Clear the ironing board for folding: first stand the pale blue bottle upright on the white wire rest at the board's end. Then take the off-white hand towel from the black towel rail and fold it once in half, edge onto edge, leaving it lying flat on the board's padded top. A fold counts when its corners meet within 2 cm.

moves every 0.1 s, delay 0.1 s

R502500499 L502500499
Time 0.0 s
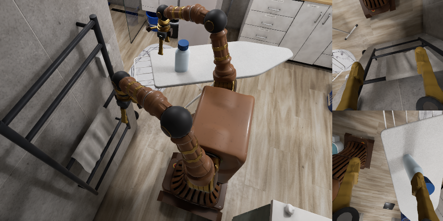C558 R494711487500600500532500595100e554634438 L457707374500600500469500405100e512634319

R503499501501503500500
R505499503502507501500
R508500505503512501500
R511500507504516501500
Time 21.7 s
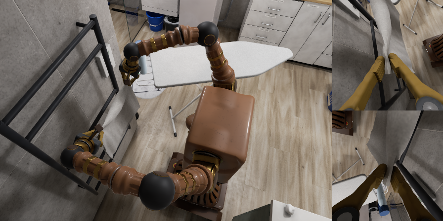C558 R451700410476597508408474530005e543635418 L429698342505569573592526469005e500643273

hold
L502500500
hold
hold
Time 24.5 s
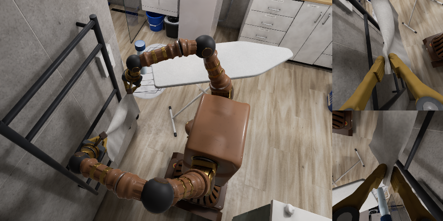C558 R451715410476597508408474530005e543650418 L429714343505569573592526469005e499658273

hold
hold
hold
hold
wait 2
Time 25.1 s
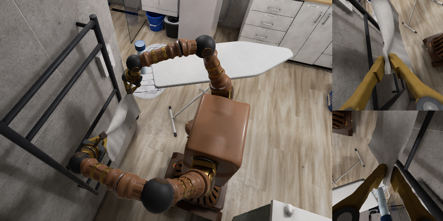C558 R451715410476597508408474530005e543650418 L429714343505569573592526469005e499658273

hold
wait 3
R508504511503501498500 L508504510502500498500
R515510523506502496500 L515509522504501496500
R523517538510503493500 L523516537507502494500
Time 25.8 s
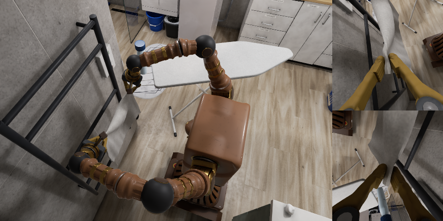C558 R452715411476597509408474530005e543650418 L429714343505568573592526469005e499658273

R528521549513504491500 L528519547509502493500
R532522556515504490500 L532521553510502492500
R534520559515504490500 L534520557510502491500
R536515561513504491500 L536516559510501491500
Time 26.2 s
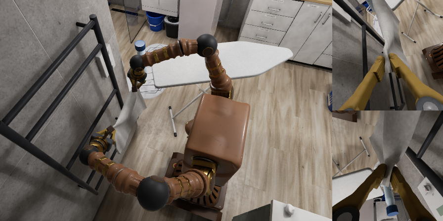C558 R459722426485596522407479531005e545649418 L437720358512561578593521469005e495660275

R538510562511503491500 L537511561509501490500
R539504562508502492500 L537505561509500490500
R539499561506501493500 L538500561508500490500
R539494561504501494500 L538496561508499490500
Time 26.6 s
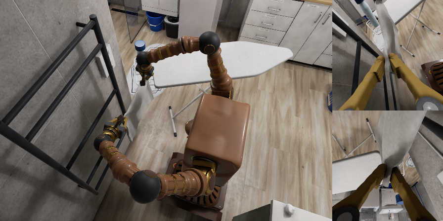C558 R469726443494594534407483531005e549648422 L446725375518552583594515469005e489663281

R539492560502501495500 L539494560507499490500
R539490560501501495500 L539493560507499489500
R539489560501500495500 L539492560507499489500
R539489560501500495500 L538491561507499489500
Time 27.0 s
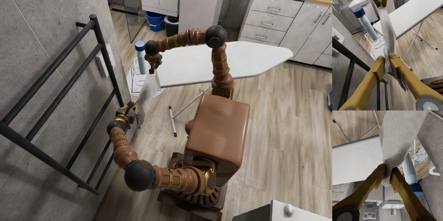C558 R480725464500593538406488531005e556647431 L458724395523543587595507471005e484665290

R539489560502500495500 L538491561507499490500
R539489560502501495500 L538491561507499490500
R539489560502501495500 L539491560507499490500
R540488558501501495500 L541491559507499489500
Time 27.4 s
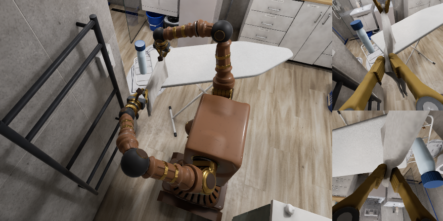C558 R494721487506592538405493531005e564648440 L471722418528533590596497471005e479670301

R542486556501500495500 L545492557507500489500
R546485550502500495500e494505510 L550493552506500489500
R550482545503500496500e484497490 L556495547505501490500
R553473537504500498500e477491471 L562497539504502491500
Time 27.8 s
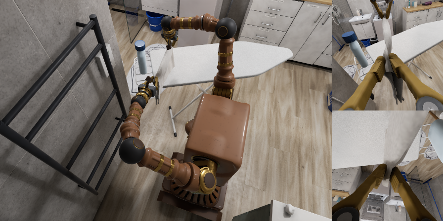C558 R505718504511592539405498532005e570650447 L482719435531525592595489471005e474678315

R555465529505500500500e475490463 L568499531503504491500
R557462521506500500500e475491461 L575501522502505492500
R558461514506500501500e476493463 L577502516501505493500
R559462508506499501500e478496466 L576502511501505494500
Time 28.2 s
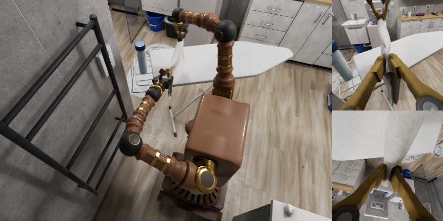C558 R521714516516590540405502532005e566646435 L502718449536519591592480467005e469694327

R559462505506499501500e480498471 L575501507501505494500
R560463504506500500500e483500477 L575500506501505495500
R560465503505500500500e485500483 L573500506501505495500
R557472501504500500500e487501489 L568504505500505495500
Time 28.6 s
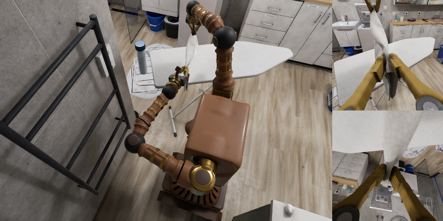C558 R540703520516588545405501531005e563644423 L525719454542515589589474462005e469720340

R553481500504500500500e488501493 L563508503500504496500
R544494498e488502497 L551514500500503497500
R533504497e488502500 L537516497
R521507497e488503503 L521513497
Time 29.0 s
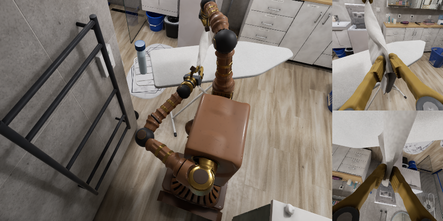C558 R559696521517585549405501531005e563644417 L548721456548512587585470457005e478731352

hold
hold
hold
hold
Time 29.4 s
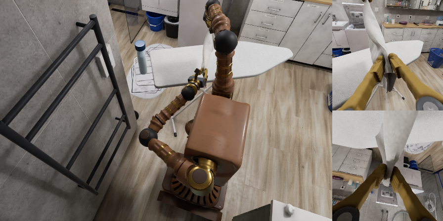C558 R563698521517585550405501531005e563644417 L553724456549512587585469457005e481736354

hold
hold
R502497499 L503502498
L503503498
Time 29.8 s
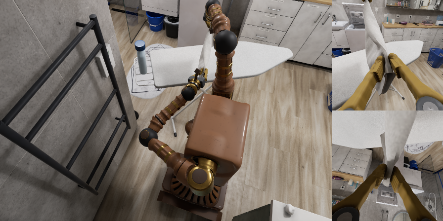C558 R563698521517585550405501531005e563644417 L553724456549512587585469457005e481736354

R503497499
hold
hold
hold
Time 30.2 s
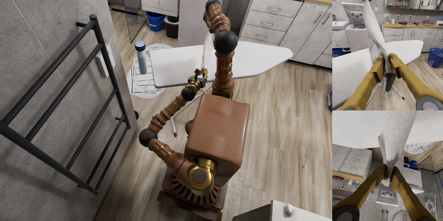C558 R563698521517585550405501531005e563644417 L553724456549512587585469457005e481737354

hold
R500508499 L501512500
R498519501 L500524501
R494530503501499501500 L497535502
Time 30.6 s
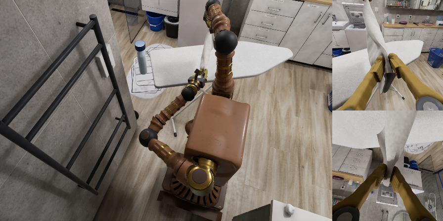C558 R563698521517585550405501531005e563644417 L553725456549512587585469457005e481737354

R490535505 L494539503499499500500
R482539507501497500500 L488540505498498500500
R475539510500496500500e468510525 L482539507497496499500
R468538512500495500500e465512528 L477536509496495498500
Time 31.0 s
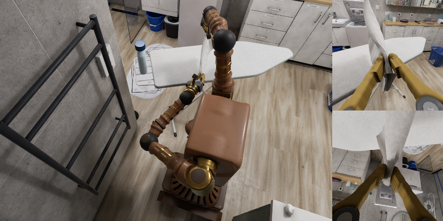C558 R560709522515585551405499530005e561644419 L550737457548512587585469458005e481745352

R464537513500494500500e463515529 L474534510496494498500
R461537514500493500500 L472531510496494497500
R461536514500493500500 L471531510495493497500
R460535515501493501500 L471531510495493497500
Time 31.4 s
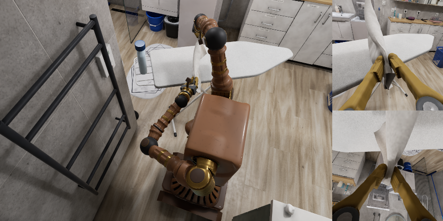C558 R548722526512585552403500524005e554647427 L541748460542515589587465465005e481751348

R460535515501493501500 L471531510495493497500
R460535515501493501500 L471531510495493497500
R461536514500493500500 L472530510495493497500
R460535514500493500500 L473529509495493497500
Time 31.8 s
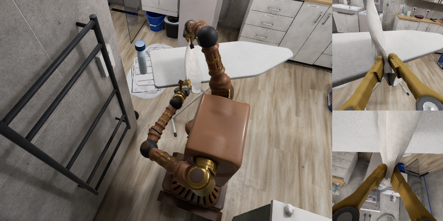C558 R534734531508585552401500516005e547652435 L530758464536518592588460474005e481755346

R460536513500492500500 L474527509495493497500
R460536513501492501500e464534527 L475525508496492496500
R461536513501491501500e465536527 L476523508496492496500
R461536513500491501500 L477522508495492496500
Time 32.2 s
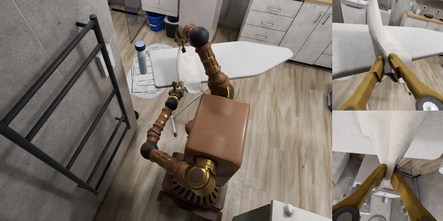C558 R522745535505585553400500509005e539659443 L522766467530521593588456482005e481757345

R461536513500491501500 L478521508495492496500
R461536512500491501500 L479520507495492496500
R460536512501490501500 L479520507495492496500
R460535511501490500500 L479519506495493496500
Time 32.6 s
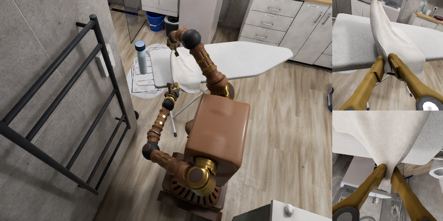C558 R507759540499585553400500498005e532668451 L512774471522525594586450493005e483759345

R461535511501491500500 L480518506496493496500
R464533509500492500500 L482514505497495497500
R467530508500493501500 L485511504498497498500
R470527506500493501500 L488507503
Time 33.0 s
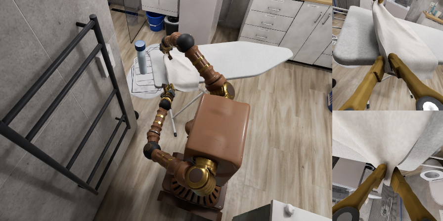C558 R495769544494585553401500489005e526679457 L505780473516528595584446502005e484760346

R471526505501494501500 L489505503
R474523503501494501500 L491503502
R478519503 L493502501
R487512501500497501500
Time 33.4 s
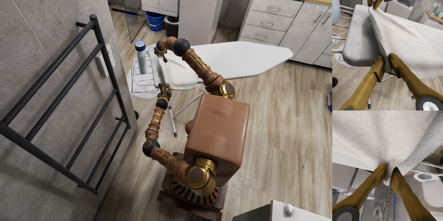C558 R483780546490585552402500481005e522689461 L498782475515529594584445504005e483756348

L502500497
R499501499
hold
hold
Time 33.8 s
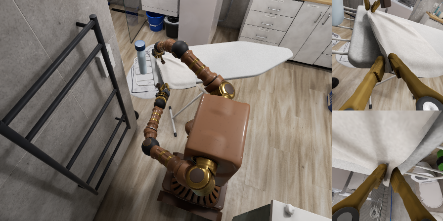C558 R479783547489585552402499479005e521693462 L496782476515529595584446504005e483753349

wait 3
R502499500 L506499496
R501499500
hold
hold
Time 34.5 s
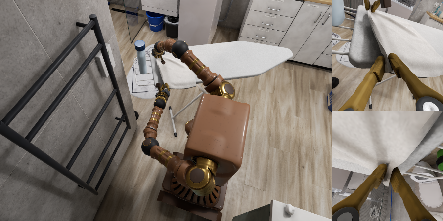C558 R479783547488585552402499479005e521693463 L496782476515529594584446504005e482753349

R502499499
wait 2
R501499499501500500520
hold
R500497499
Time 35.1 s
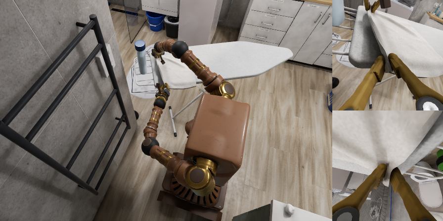C558 R479784547488585552402499479006e520693463 L496782476515529594584446504005e482753349

R500494498500500500507
R500484498e493511498
R504475498500500500515e496503497
R518474496499500500500e503493499
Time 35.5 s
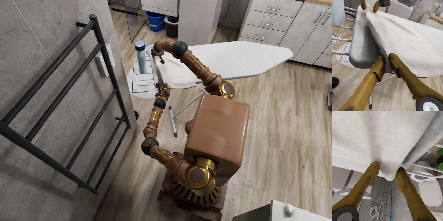C558 R478782547488584552402499479032e520693462 L496782476515529594584446504005e482753349

R535479494497501499518e510486502
R552490493496502499500e516485507
R560499493495503499513e521487511
R559508493495502499500e521494515
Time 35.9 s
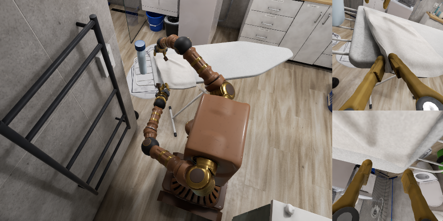C558 R486775546489586550402500480060e525684461 L496782476515529595584446504005e482753349

R552514493495502498500e518501517
R535519495 L507499497
R519521497
R508516498
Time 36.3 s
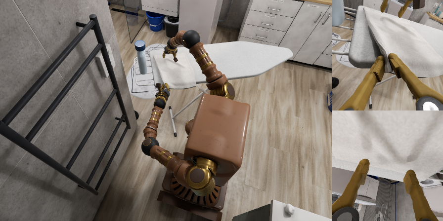C558 R503779544491588546402500482070e535679466 L496782476515529594584446504005e482753349

hold
hold
hold
hold
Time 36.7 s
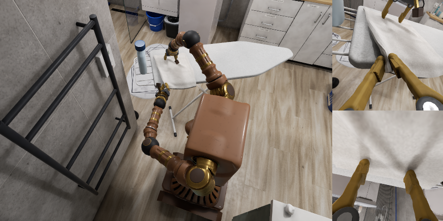C558 R505783544492589546402500482070e535681467 L496782476515529595584446504005e482753349

hold
R502501499
R502503499499501501500
R502505499
R502506499
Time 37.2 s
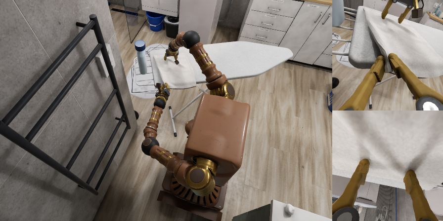C558 R505784543492589545402500482070e534681468 L496782476515529595584446504005e482753349

R502506499500500500500
R502507499
R501499499
hold
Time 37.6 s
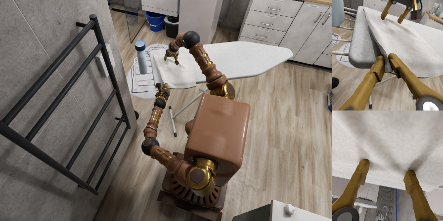C558 R505785544492589545402500483070e534682468 L496782476515529595584446504005e482753349

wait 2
R502500499
hold
L507500496500500500530
hold
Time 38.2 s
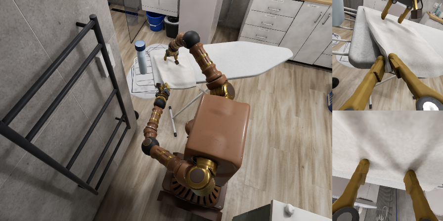C558 R505785544492589545401500483070e534682468 L496782476515529595584446504005e482753349

hold
hold
hold
hold
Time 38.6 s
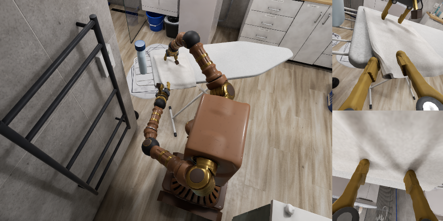C558 R505785544492589545401500483070e535682468 L496782476514529595584446504035e483754349

L506500497500501500505
hold
L507499497
hold
R501500501 L507498493499500500508
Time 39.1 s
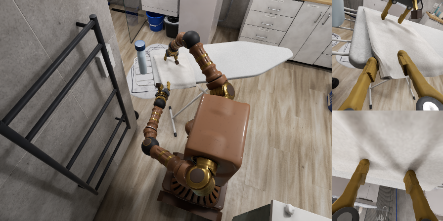C558 R505785544492589545401500483070e535682468 L496782476515529595584446504040e482753349

R500501509 L505494484
R499501516 L502488473500500500514
R498501523 L500482461501502502500
R498502526 L499478457501504505512
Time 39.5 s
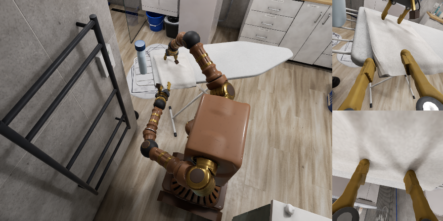C558 R504785546492589545401500483070e535683469 L495780473514529595584446504058e480755345

R499502527 L502480462502508510500
R499502526 L505483471503512514507
R499503525 L508487480504514516500
R500499522 L508489484504514517507
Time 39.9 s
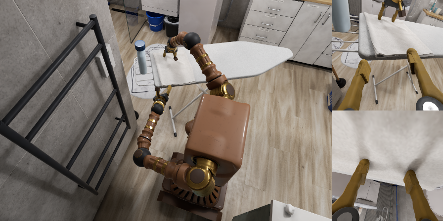C558 R503785553492589544401500483070e536689474 L494774461516529594588452500073e472752334

R501487514 L507490485504514517500
R503471506501500500512 L507490486504514517507
R507452497 L506490485504514518500
R511439490501500500524 L506490484504514517506
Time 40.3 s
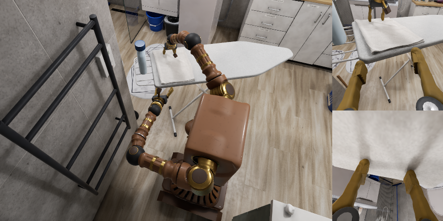C558 R502782559492589544401500483070e538691476 L495769456526528592594473482091e467738332

R515436486e504468482 L506490485504513517500
R516441486500500500530e504472482 L506492487504512515503
R514451487e501480485 L505493490503509512500
R511463490 L504495492502507509500
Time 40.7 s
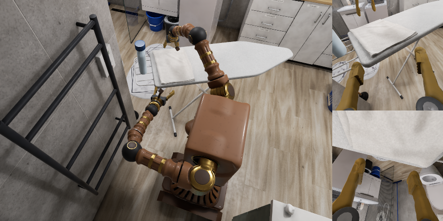C558 R506763556492589545401500483093e543676470 L496766451534530589594492467100e465724332

R508478494
hold
R503496498
hold
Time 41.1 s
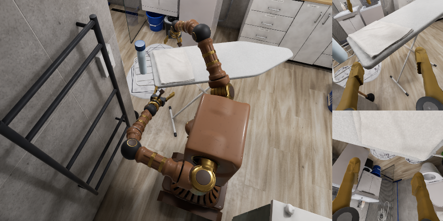C558 R508754554492589545401500483100e547670466 L496764450537531588592500461100e465719332

hold
hold
hold
hold
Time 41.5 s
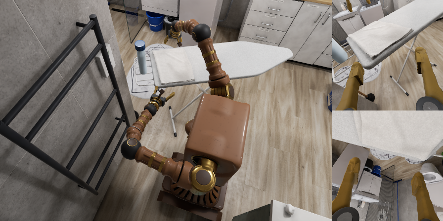C558 R508754554492589545401500483100e547670466 L496764450537531588592500461100e465719332

L503501499
hold
hold
hold
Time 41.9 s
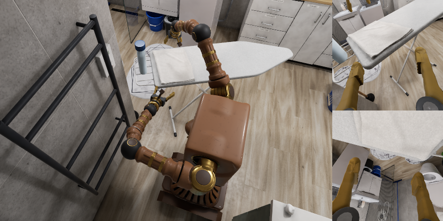C558 R508754554492589545401500483100e547670466 L496765450537531588592500461100e465719332

done
